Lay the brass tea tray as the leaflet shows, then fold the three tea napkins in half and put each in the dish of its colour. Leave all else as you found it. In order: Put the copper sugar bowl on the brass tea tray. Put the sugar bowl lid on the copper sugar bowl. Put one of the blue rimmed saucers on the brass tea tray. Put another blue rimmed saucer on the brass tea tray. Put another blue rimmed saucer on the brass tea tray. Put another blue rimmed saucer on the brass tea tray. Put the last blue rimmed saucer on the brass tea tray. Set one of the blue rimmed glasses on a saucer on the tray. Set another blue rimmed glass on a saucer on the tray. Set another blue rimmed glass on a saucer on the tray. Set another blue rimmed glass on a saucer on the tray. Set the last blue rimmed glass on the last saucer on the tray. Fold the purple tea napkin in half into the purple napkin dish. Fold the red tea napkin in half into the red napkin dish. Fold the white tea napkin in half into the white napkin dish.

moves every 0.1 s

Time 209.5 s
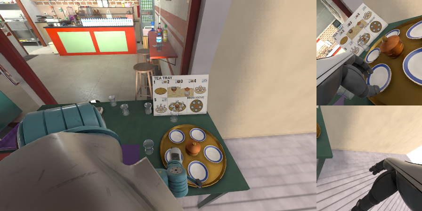C542 R616617235500600500578500563096t515488623i521606624m504606625e574607162 L524653320501598518494518402037t515479624i521427625m504427626e449615287 E552542

L496474521497514500500t500507500i500493500m500493500
L495476522496515501500t500501500i500499500m500499500e483489533
L493482521496515502500t500507500i500494500m500494500e481486534
L492488520496515502500t500502500i500499500m500499500
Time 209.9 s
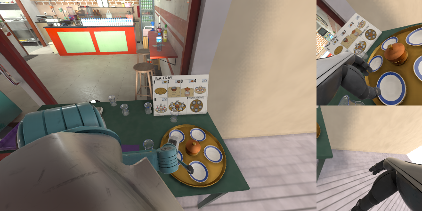C542 R616617235500600500578500563096t515488623i521606624m504606625e574607162 L522643328503599512473513404046t515484624i521423625m504422626e441611299 E552542

L492492518496515501500t500507500i500493500m500493500
L491494518496515501500t500501500i500499500m500499500
L491495519497515502500t500506500i500494500m500494500
L491495519497515502500t500502500i500499500m500499500
